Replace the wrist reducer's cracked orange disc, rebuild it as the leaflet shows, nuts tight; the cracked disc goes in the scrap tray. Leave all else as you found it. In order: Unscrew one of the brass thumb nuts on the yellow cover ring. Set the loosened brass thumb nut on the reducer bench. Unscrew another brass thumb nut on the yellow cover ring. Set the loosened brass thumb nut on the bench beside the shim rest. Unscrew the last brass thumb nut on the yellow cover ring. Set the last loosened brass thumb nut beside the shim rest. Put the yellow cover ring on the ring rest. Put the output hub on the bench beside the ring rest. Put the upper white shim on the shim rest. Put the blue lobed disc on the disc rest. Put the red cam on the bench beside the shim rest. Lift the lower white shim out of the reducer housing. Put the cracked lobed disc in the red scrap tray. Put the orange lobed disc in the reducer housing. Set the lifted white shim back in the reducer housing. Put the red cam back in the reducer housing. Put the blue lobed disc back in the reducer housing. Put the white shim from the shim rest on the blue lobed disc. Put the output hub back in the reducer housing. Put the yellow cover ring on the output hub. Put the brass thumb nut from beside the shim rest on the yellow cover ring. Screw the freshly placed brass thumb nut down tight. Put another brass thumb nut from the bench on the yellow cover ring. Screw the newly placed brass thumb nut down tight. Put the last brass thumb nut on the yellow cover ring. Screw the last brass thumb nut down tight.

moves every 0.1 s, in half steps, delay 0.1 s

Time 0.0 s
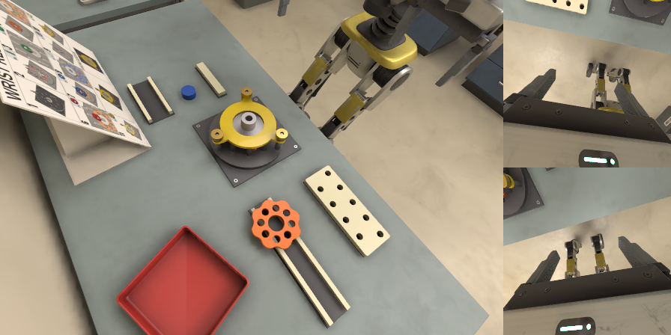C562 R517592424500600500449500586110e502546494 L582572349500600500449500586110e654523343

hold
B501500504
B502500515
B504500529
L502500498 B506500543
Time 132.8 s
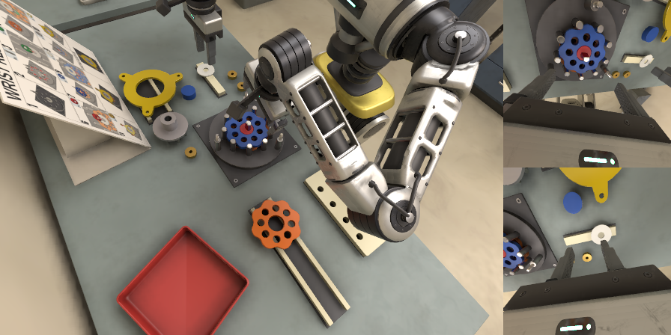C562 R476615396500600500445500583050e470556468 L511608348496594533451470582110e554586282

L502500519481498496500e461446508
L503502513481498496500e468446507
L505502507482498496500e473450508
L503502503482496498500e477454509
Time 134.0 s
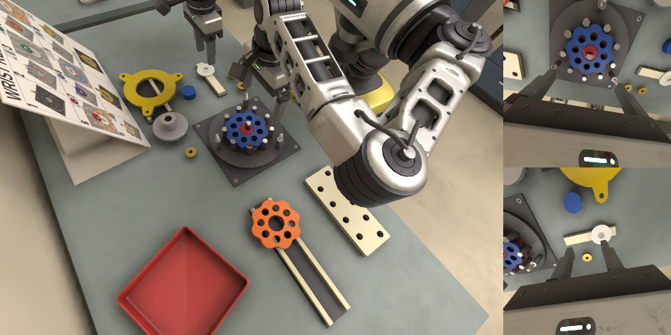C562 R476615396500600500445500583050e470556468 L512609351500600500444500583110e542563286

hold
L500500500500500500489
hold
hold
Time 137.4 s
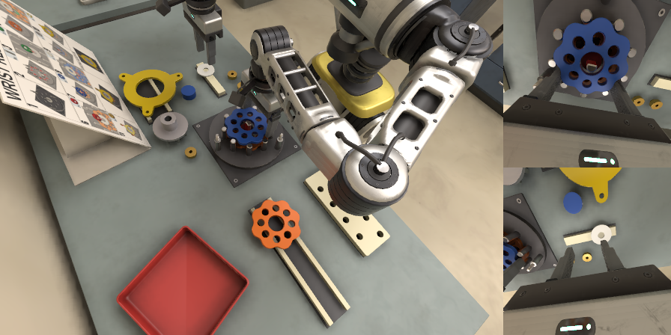C562 R476615396500600500445500583050e470556468 L512623351500600500445500584091e543571286

L506446483
L514448466
L526466438
L536486414
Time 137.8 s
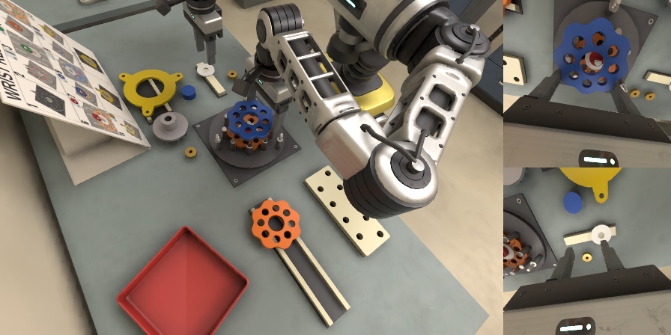C562 R475615397500600500445500583050e470556468 L515613343500600500445500584091e550565281

L539498402
L541500401
L541500403
L541500403
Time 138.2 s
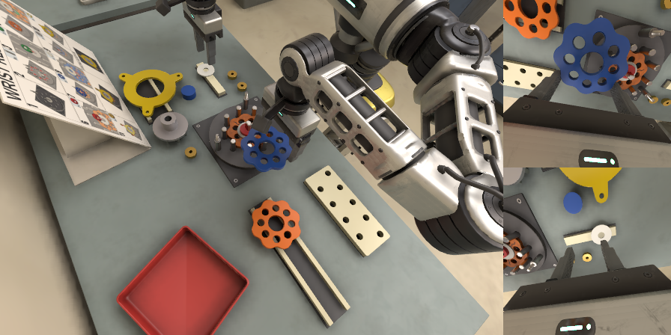C562 R476615396500600500445500583050e470556468 L524612322500600501445500584091e575566271

L539500402
L539500402
L541500401
L541498403500498500500
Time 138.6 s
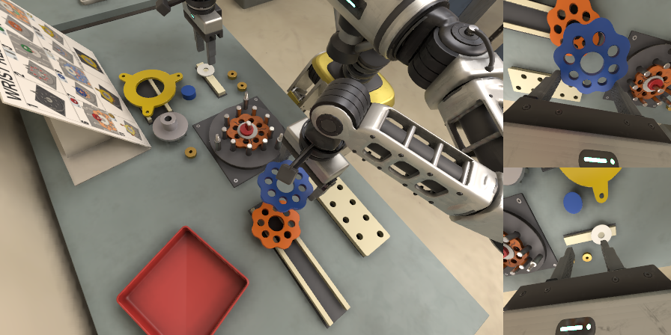C562 R476615396500600500445500583050e470556468 L533613300500600501445500584091e598566270

L539498402
L539500402498500500500
L539500402
L539502402
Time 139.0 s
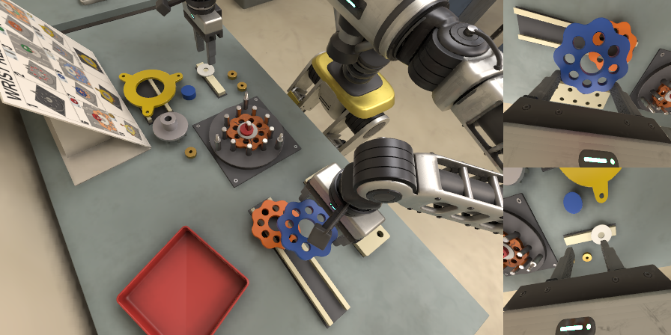C562 R476615396500600500445500583050e470556468 L542612278500600501445500583091e613565273

L537518408
L532538421
L519562451
L509578479
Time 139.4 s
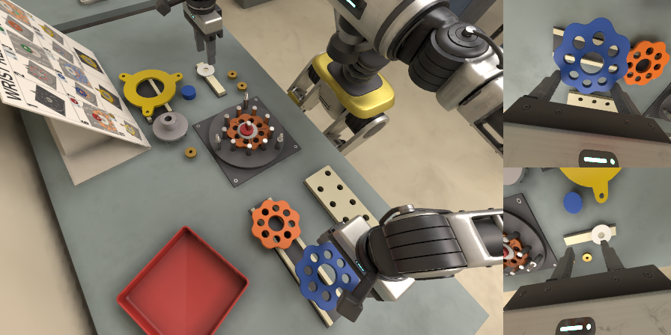C562 R476615396500600500445500583050e470556468 L549621261500600501445500583091e619565275

L503570495
L500552500
L498536502
L498524502
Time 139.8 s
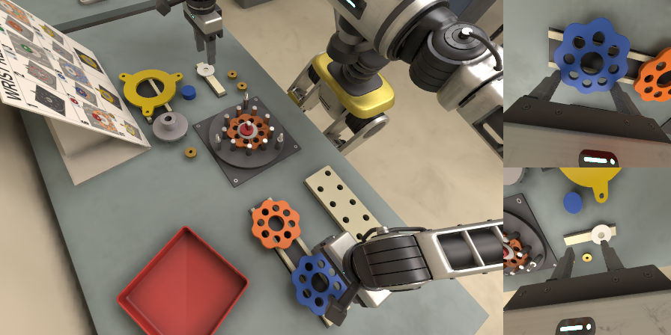C562 R476615396500600500445500583050e470556468 L549633260500600500445500583091e618566275

L500512502
hold
hold
L500500500500498500510
L500500500500498500508
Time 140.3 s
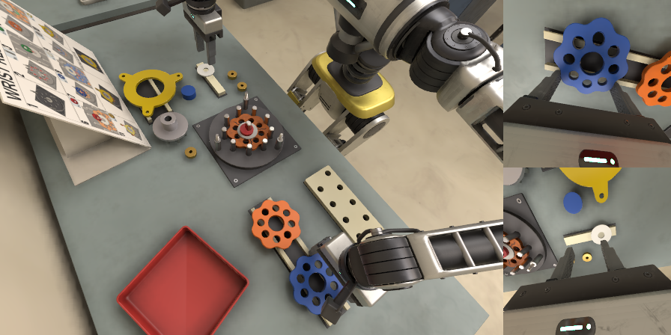C562 R476615396500600500445500583050e470556468 L549635261500600500444500583091e618566275

L500500500500500500500
hold
R503500497 L500496500
R513500480 L500476500500502500500
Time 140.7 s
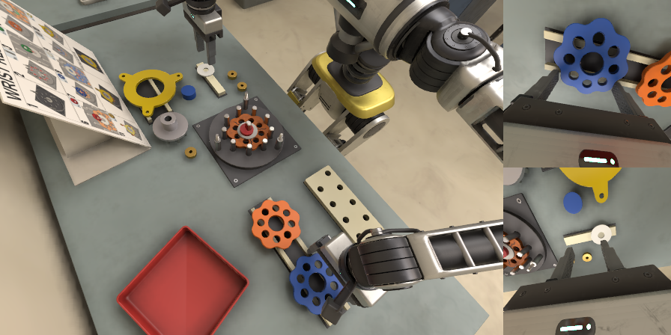C562 R476615396500600500445500583050e470556468 L549635261500600500444500583099e618566275

R523500460 L500452500500504500500
R534500440 L499428504500512500500
R542500425 L493414511500520500500
R547500420e489488405 L477426536500524500500
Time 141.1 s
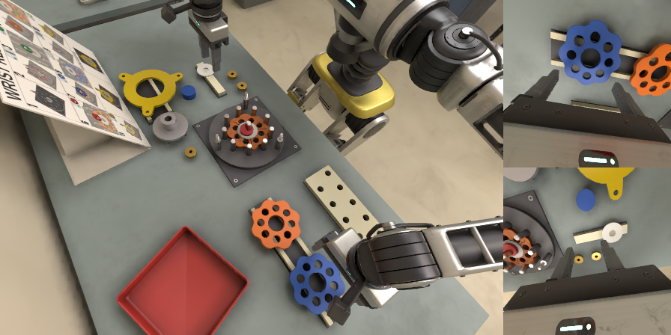C562 R482615386500600500445500583050e466555454 L549622261500600500450500587099e619565276

R547500419 L461452565500526500500
R547500419 L451478581500524498500
R547500419 L450494585500522498500
R547500420 L454500576502518500500
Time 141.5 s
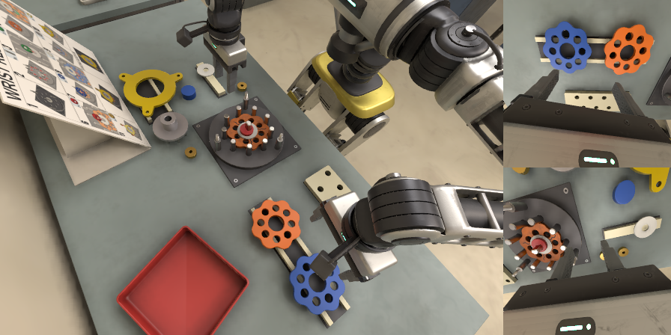C562 R492615368500600500445500583050e467554432 L540613276501600499467501594099e610566272

R545500422 L463500563502514500500
R540500431e511502453 L473500547502512500500e463490492
R533500444e522496441 L480500532500508500500
R524498458 L490498516
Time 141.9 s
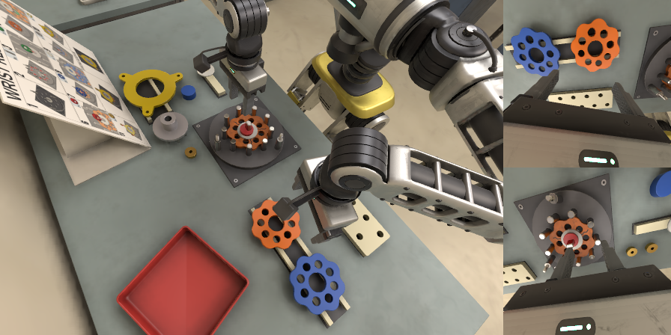C562 R502616352500600500445500583050e471554415 L532613288500600500477500597099e601565270

R517500471
R507502485 L500502500
hold
R500500500
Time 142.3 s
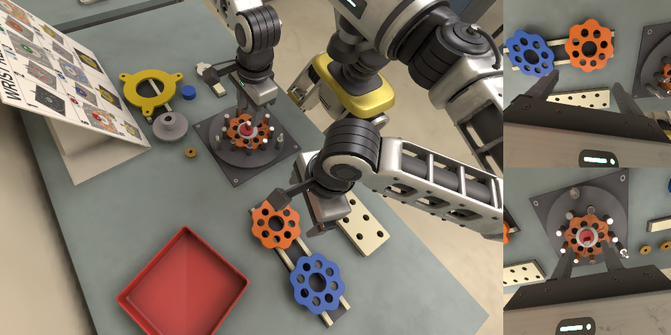C562 R505615347500600500445500583050e473554411 L532613290500600500478500597099e601565270

hold
hold
R500516500
R500534500
R500544500
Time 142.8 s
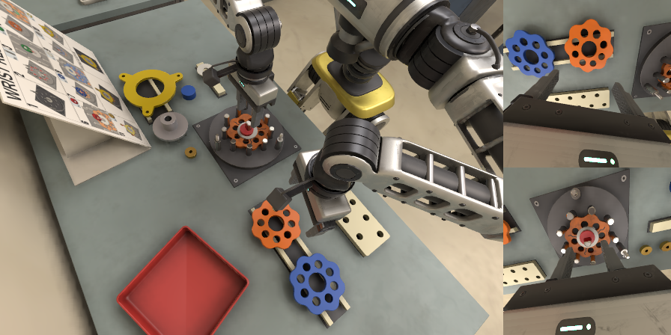C562 R505618347500600500445500583050e473556411 L532613290500600500478500597099e601565270

R500544500
R500538500
R500530500
R500522500
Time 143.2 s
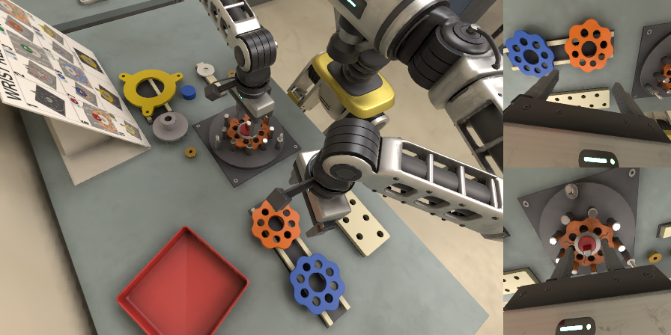C562 R505627347500600500445500583050e473560410 L532613290500600500478500597099e601565270

R500518500
R500510500
hold
hold
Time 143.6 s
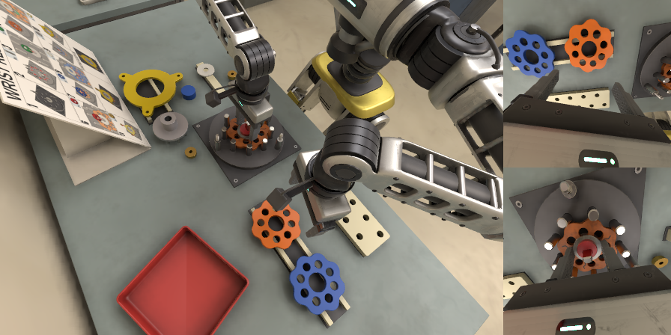C562 R505630347500600500445500583050e473562410 L532613290500600500478500597099e601565270

R500500500500500500460
R500500500500500500460
R500500500500500500460
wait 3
R500500500500500500490
R500500500500500500490
